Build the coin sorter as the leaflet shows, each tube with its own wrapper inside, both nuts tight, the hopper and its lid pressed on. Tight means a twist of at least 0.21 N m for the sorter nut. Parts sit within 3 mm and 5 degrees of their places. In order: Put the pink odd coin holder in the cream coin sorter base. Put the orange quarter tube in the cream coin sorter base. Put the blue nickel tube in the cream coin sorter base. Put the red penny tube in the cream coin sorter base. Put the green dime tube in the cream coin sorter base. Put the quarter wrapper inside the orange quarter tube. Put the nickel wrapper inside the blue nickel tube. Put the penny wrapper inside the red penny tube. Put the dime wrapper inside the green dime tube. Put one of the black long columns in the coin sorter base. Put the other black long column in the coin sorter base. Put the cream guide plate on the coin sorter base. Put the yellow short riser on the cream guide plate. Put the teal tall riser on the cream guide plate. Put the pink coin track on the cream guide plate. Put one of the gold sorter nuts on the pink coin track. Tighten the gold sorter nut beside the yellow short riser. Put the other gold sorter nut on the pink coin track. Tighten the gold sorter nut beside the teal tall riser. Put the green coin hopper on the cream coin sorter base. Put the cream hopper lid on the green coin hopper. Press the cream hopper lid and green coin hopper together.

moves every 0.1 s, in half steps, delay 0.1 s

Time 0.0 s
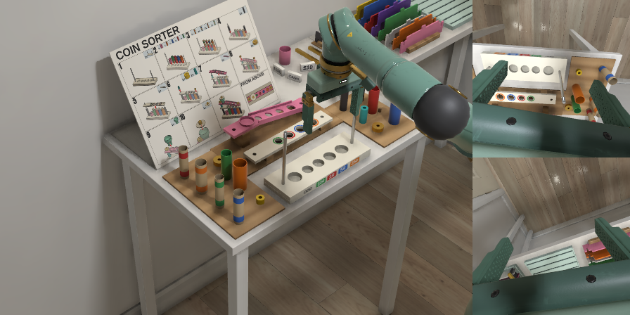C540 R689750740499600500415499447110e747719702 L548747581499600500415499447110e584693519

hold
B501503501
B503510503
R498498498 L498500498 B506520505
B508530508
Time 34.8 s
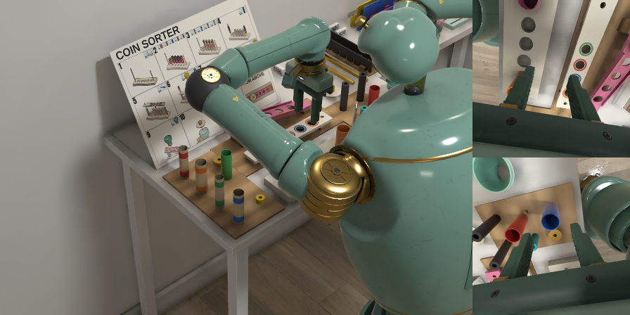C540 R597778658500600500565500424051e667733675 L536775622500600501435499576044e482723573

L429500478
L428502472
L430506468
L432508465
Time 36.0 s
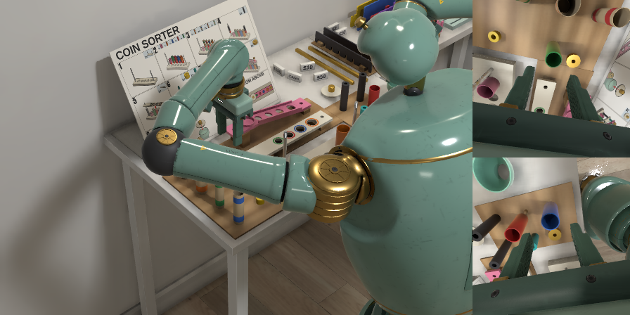C540 R597778658500600500565500424051e666734675 L493778604500600501435499576044e465733539

hold
hold
R500506500
R500516500
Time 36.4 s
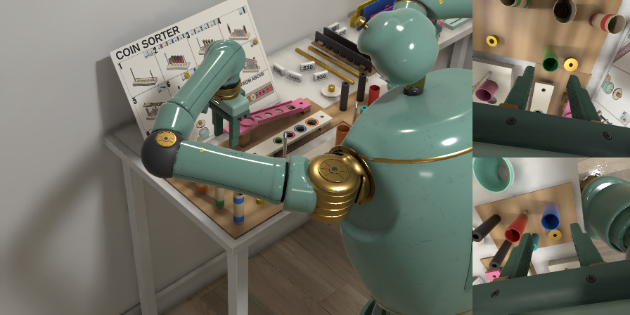C540 R597778658500600500565500424051e666734675 L491778604500600501435499576044e465733538

R502532500
R502544500
R502548500
R502546500
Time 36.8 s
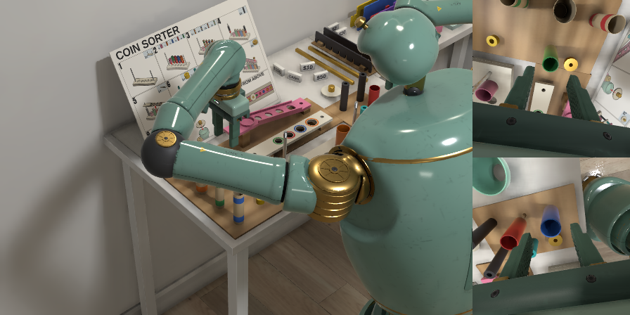C540 R597785658500600500565499424051e667737675 L491778604500600501435499576044e465733538

R502536500
R500522500
R500508500
R500502500
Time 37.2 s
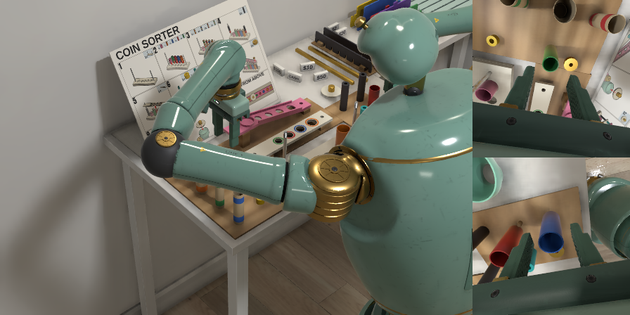C540 R597793658500600500565499424051e667740675 L491778604500600501435499576044e465733538

hold
hold
R502498498500500500497
hold
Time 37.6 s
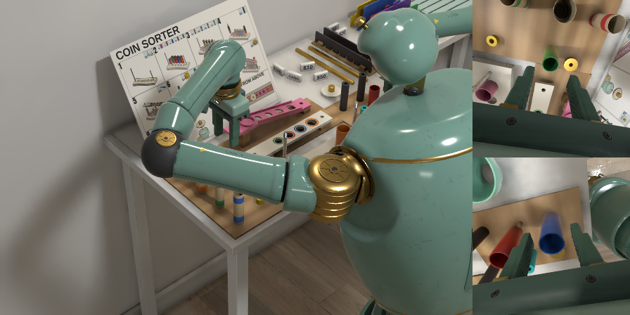C540 R597793658500600500565499424048e667740675 L491778604500600501435499576044e465733538

R500500500500500500497
R500500500
R500498500500500500497
hold
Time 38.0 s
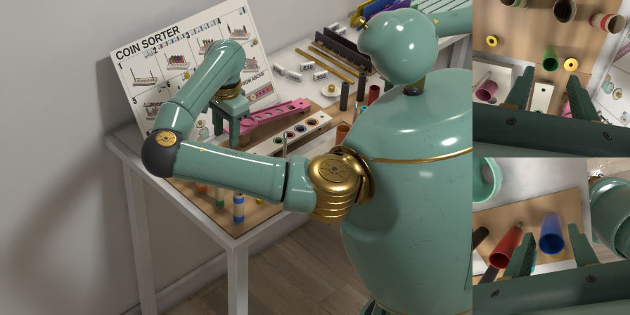C540 R597793658500600499565499424042e667740675 L491778604500600500435499576044e465733538

R500500498500500500497
R502500498
R502500500500500500497
R500498500
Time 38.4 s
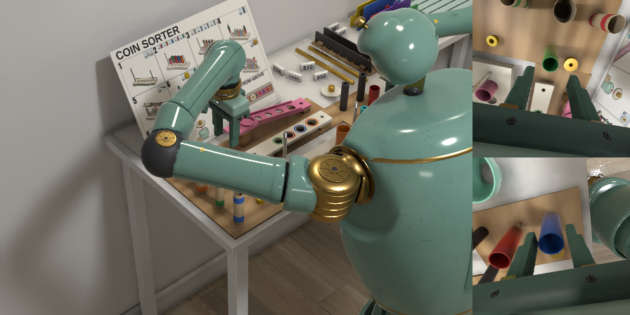C540 R597793658500600499565499424036e667740675 L491778604500600500435499576044e465733538

R500498500500500500497
hold
R502500498500500500497
hold
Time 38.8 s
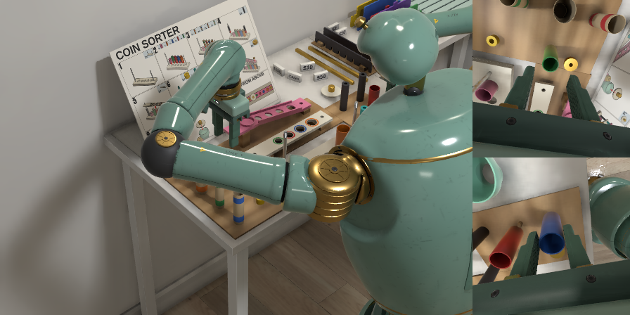C540 R597793659500600499565499424033e667740675 L491778604500600500435499576044e465733538

R500500500500500500497
R500500500
hold
R500500498500500500497
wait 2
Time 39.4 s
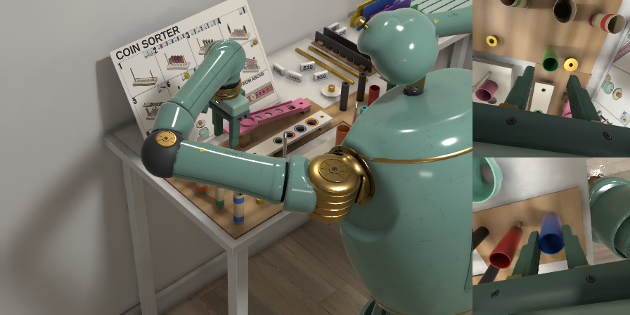C540 R597793658500600499565499424029e667740676 L491778604500600500435499576044e465733538

R502500500
R502498500
R502488500
R500474500
R498454498
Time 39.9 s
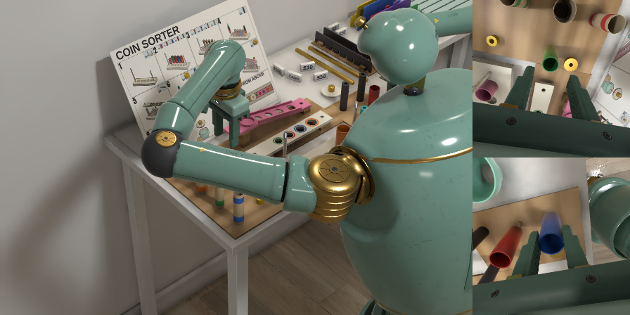C540 R597792658501600499565499424029e668740675 L491778604500600500435499576044e465733538

R496440496
R483440492e477468509
R468450487
R450466482
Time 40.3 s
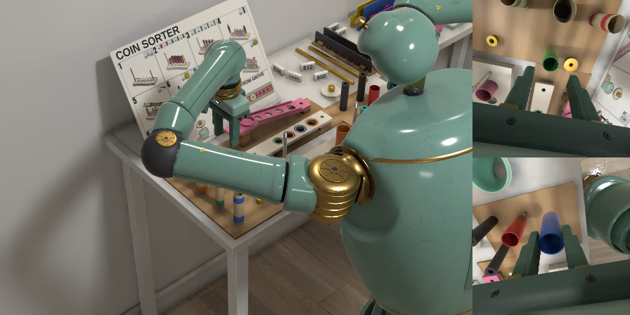C540 R596781658500600499565499424029e665735676 L492778604500600500435499576044e465733538

R435478477
R429484474
R429486474500500502500
R429486474
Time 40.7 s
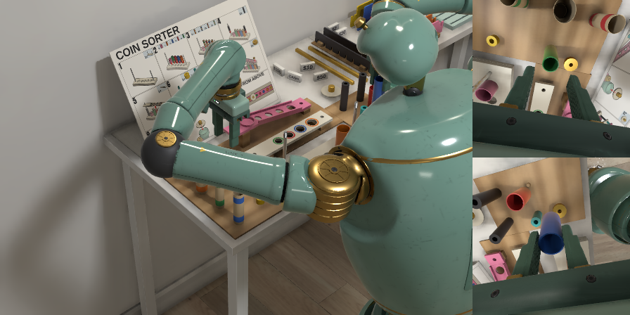C540 R582775653501600499565499424029e648730681 L491778604500600500435499576044e465733538

R429486474
R429486474
R430486472
R439488463
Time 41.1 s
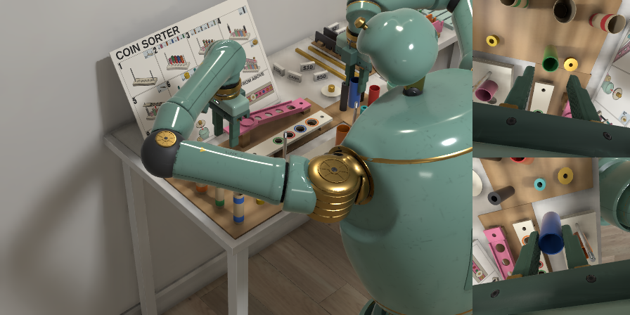C540 R569773648501600500565499424029e629727682 L491778604500600500435499576044e465733538

R452492451
R469496439
R482500430
R487502425
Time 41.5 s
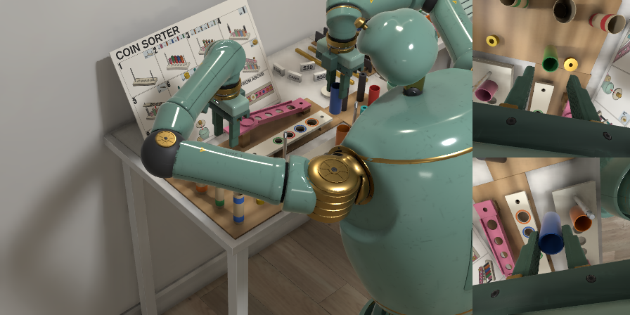C540 R556771639501600500565499424029e614725679 L491778604500600500435499576044e465733538

R488504427
R489518439
R495534456
R499550476
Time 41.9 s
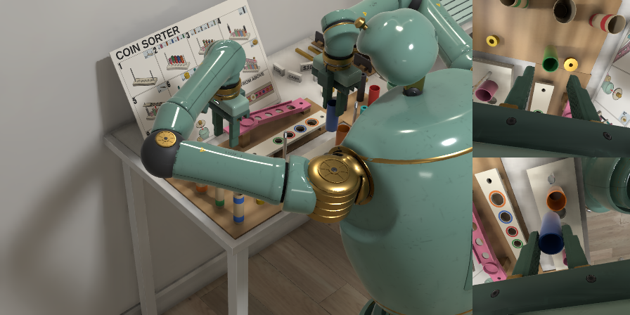C540 R553773622500600500565500424029e601727675 L491778604500600500435499576044e465733538

R503558490
R504548496
R502530498
R502514498
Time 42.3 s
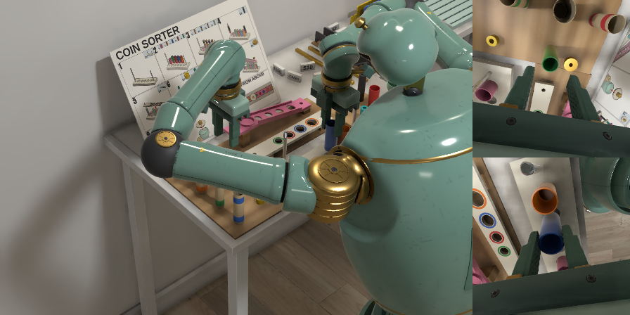C540 R553784619500600500565500424029e598734675 L491778604500600500435499576044e464733538

hold
hold
R500500500
R500504498
R502508498
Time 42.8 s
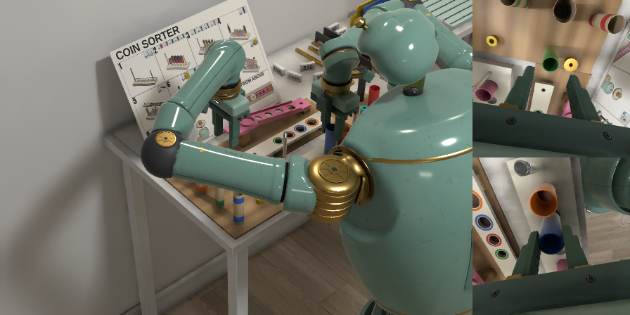C540 R553786619500600500565500424029e598735675 L491778604500600501435499576044e464733538

R502508498
R500508498
R500508498
R500508500
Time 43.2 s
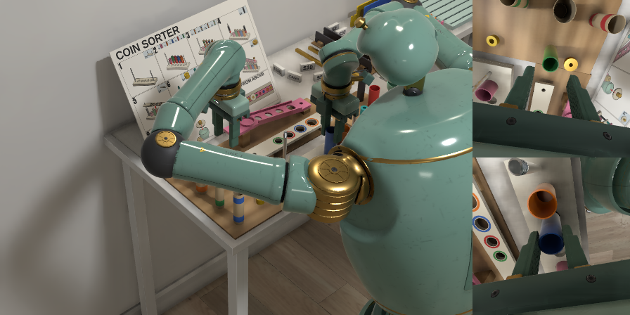C540 R553788618500600499565500424029e598737675 L491778604500600500435499576044e464733538

R502508500
R502508500
R502508498
R502508498
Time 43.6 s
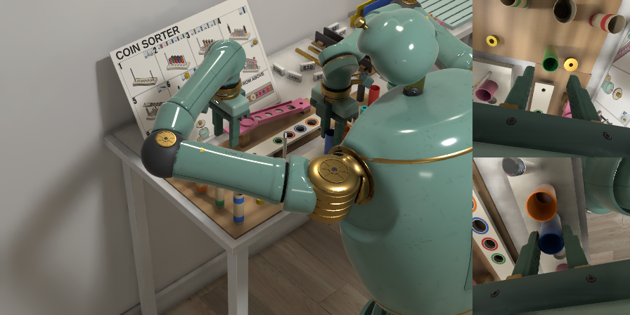C540 R553790618500600500565500424029e598738675 L491778604500600501435499576044e464733538

R502508500
R500508500
R500508498
R500508498
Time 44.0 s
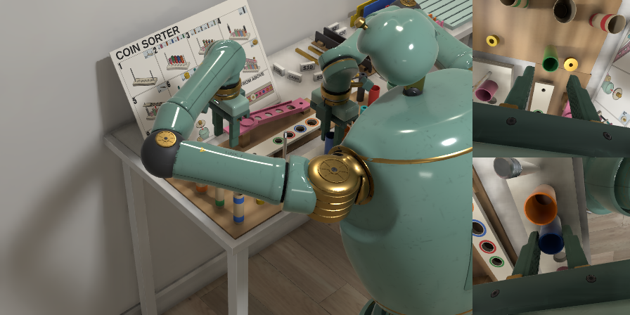C540 R553792618500600499565500424029e598739675 L491778604500600501435499576044e464733538

R502498500
hold
R500500500
hold
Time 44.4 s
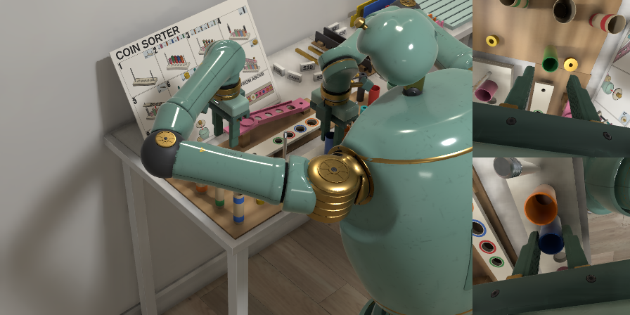C540 R553792618500600499565500424029e598739675 L491778604500600500435500576044e464733538

hold
hold
R500498498500500500513
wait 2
R502500500
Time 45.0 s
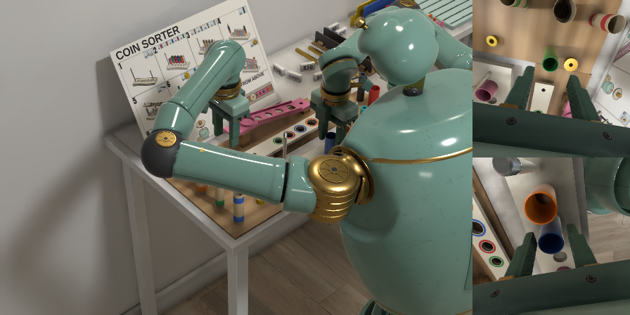C540 R553792618500600499565499424042e597739675 L491778604500600501435499576044e464733538

R502496500
R502490500
R502478498
R502468498
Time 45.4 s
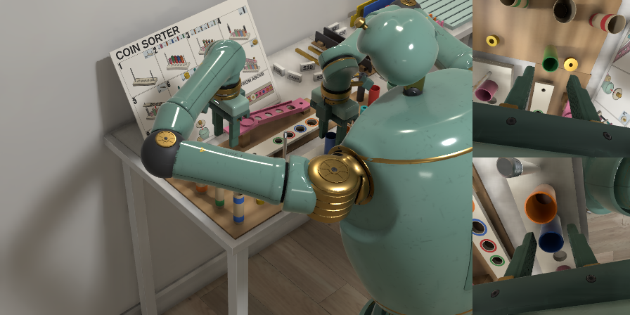C540 R553790618500600499565500424042e598739675 L491778604500600500435499576044e464733538

R500460498
R500458500
R500464500
R500476500
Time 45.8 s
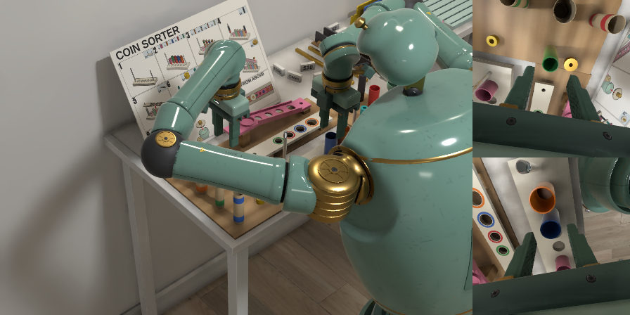C540 R553782618500600500565500424042e598734675 L491778604500600501435499576044e464733538

R502486498
hold
hold
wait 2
R501496510
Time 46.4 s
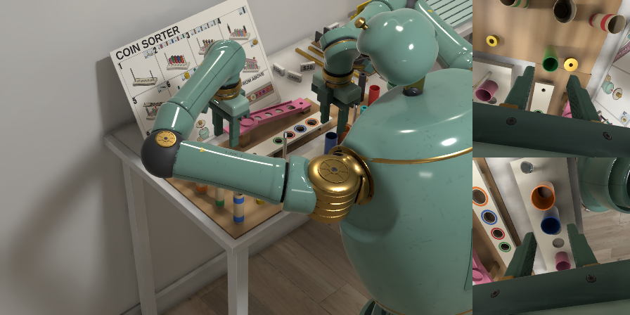C540 R553780618500600499565500424042e598731674 L491778604500600500435499576044e464733538

R503494524
R503490544
R503486560e550482514
R506486568
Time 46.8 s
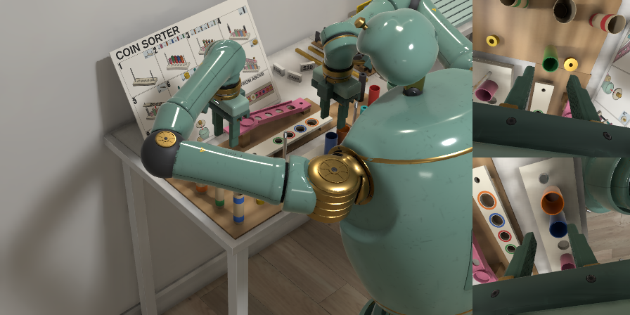C540 R553778624500600499565500424042e602731676 L491778604500600501435499576044e464733538

R510486569
R518492568
R528494565
R541498558
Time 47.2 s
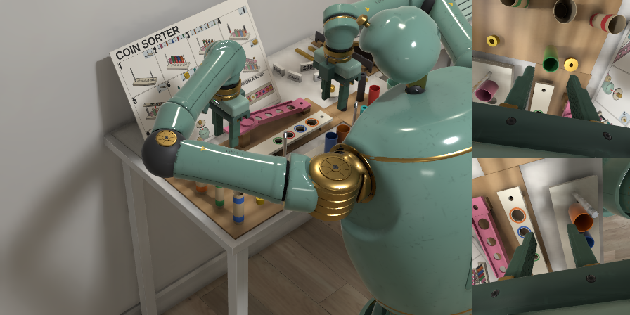C540 R555776639500600499565499424042e615728680 L491778604500600500435500576044e465732538

R550502553
R554504552
R554504552
R554504552
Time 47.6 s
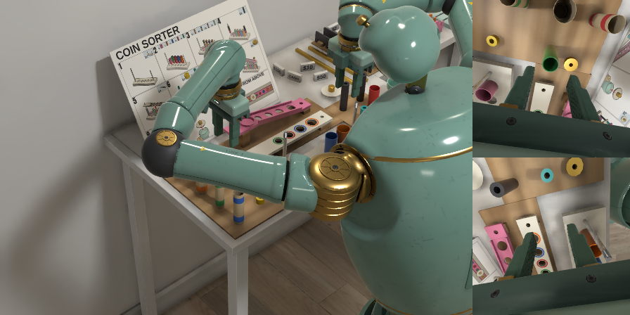C540 R565776651500600499565500424042e631728682 L491778604500600501435499576044e465732538

R554502552
R554504552
R552510548
R541522540
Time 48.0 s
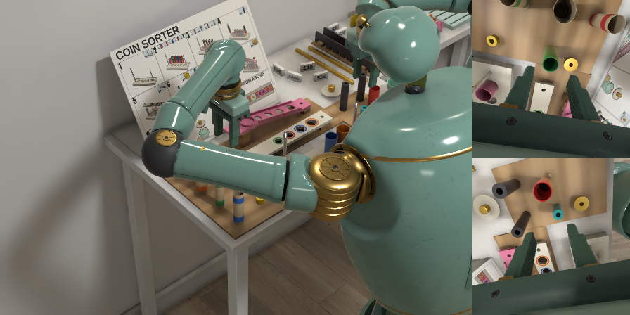C540 R576777662500600499565500424042e647730681 L491778604500600501435499576044e465732538

R531536529
R518550514
R506560503
R500548500
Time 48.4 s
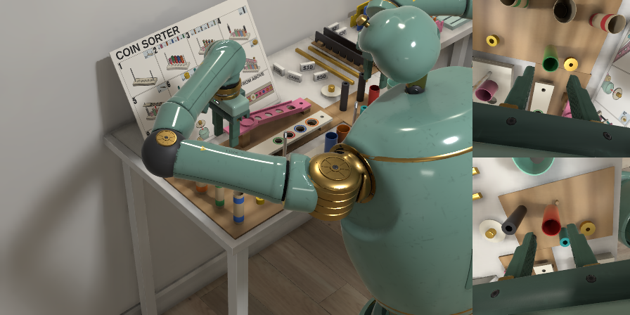C540 R584785670500600499565499424042e656734679 L491778604500600501435499576044e465732538

R500530500
R500514498
hold
hold
